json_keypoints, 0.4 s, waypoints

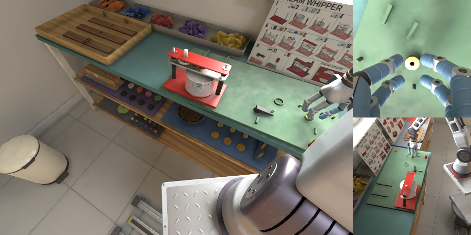R 595 -350 58, 0 0 -100, 0 100 0, 24, tips 18 -20 147, 18 20 147, -18 20 147, -18 -20 147. Head -5 56. Camera 301 184 534, 55 -5 -83, -9 -100 0
{"arm": {"points": [594.4, -349.3, 177.5, 594.4, -371.6, 57.6, 594.6, -327.8, 57.5], "thumb": [18.5, -20.0, 146.8], "index": [18.4, 19.8, 146.7], "middle": [-18.4, 19.8, 146.6], "ring": [-18.4, -20.4, 146.9]}, "head": [-0.086, 0.986]}

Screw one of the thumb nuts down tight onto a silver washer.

{"arm": {"points": [593.3, -348.5, 150.1, 593.3, -370.7, 30.2, 593.5, -326.9, 30.1], "index": [18.4, 19.7, 146.8], "middle": [-18.4, 20.4, 146.7], "ring": [-18.4, -20.3, 146.9]}}
